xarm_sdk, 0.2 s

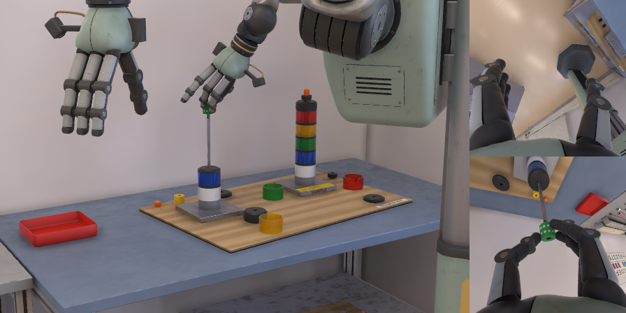R 548 -305 286, 53 5 -85, 9 99 11, 21, tips 0 -19 144, 23 12 144, 0 20 147, -23 78 145. L 338 446 406, 0 0 -100, 0 -100 0, 126, tips 0 76 145, 23 -74 147, 0 -74 147, -23 -74 147. Base. Camera -246 1357 608, 39 -89 -24, -92 -40 0
right.set_servo_cartesian([547.9, -305.4, 285.9, 172.7, 31.3, 171.3])
right.set_gripper_position(144)
right.move_thumb(0.0, -19.2, 144.0)
right.move_index(23.0, 12.0, 144.4)
right.move_middle(0.0, 19.9, 146.7)
right.move_ring(-23.0, 77.6, 144.7)
left.set_servo_cartesian([338.1, 445.9, 405.5, 179.9, 0.1, 0.0])
left.set_gripper_position(850)
left.move_thumb(0.0, 75.7, 144.9)
left.move_index(23.0, -74.1, 146.5)
left.move_middle(0.0, -74.1, 146.5)
left.move_ring(-23.0, -74.1, 146.5)
base.move(0.0, 0.0, 0.0)

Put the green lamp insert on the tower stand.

right.set_servo_cartesian([547.9, -305.8, 267.7, 172.4, 31.3, 170.9])
right.set_gripper_position(46)
right.move_thumb(0.0, -13.6, 142.3)
right.move_index(23.0, 11.9, 144.5)
right.move_middle(0.0, 10.6, 143.7)
right.move_ring(-23.0, 78.1, 144.6)
left.set_servo_cartesian([338.2, 446.0, 405.5, 179.9, 0.1, 0.0])
base.move(-0.1, 0.0, 0.0)
